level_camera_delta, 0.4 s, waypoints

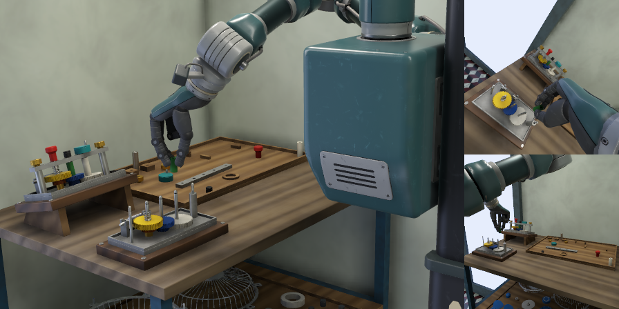R -114 374 1309, 0 100 0, -85 0 52, 5, tips 15 36 124, 24 55 125, 6 56 125, -10 41 61, -21 40 55. Camera 518, -1 27 96, 100 3 0

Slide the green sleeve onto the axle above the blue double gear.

R482516462500500500495t500504499i500498500m500498499r500500500l500500500
